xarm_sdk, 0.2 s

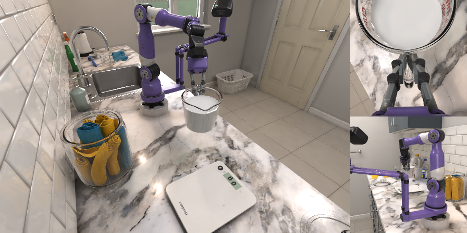R 332 42 230, 53 -27 -80, -45 -89 0, 8. Camera 742 -251 498, -73 37 -58, 47 88 -3
arm.set_servo_cartesian([331.5, 41.8, 229.5, -180.0, -36.8, -27.0])
arm.set_gripper_position(78)

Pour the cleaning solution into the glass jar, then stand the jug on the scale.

arm.set_servo_cartesian([324.3, 5.5, 247.5, -180.1, -38.4, -27.9])
arm.set_gripper_position(0)
